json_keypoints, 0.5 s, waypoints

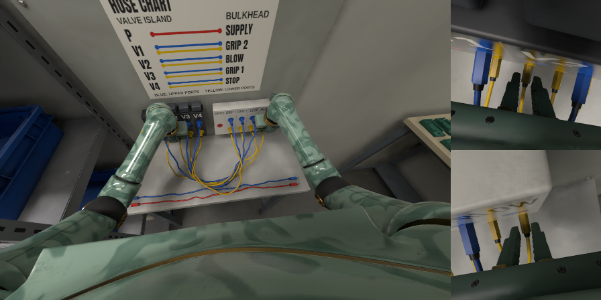R 527 -230 107, 37 0 -93, 0 -100 0, 18. L 524 146 109, 38 0 -93, 0 -100 0, 18. Base. Camera 102 -8 635, 53 -6 -84, -12 -99 0
{"right": {"points": [482.3, -230.3, 218.1, 526.9, -211.0, 106.7, 527.0, -249.1, 106.7]}, "left": {"points": [479.0, 145.5, 220.1, 524.4, 126.8, 108.9, 524.4, 164.9, 109.0]}, "base": [0.0, 0.0, 0.000]}

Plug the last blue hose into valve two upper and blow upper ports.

{"right": {"points": [425.1, -229.1, 240.7, 467.9, -226.4, 127.0, 455.1, -262.3, 127.7]}, "left": {"points": [413.1, 137.9, 293.4, 468.1, 135.3, 185.0, 455.4, 171.2, 184.4]}, "base": [0.1, 0.0, 0.000]}
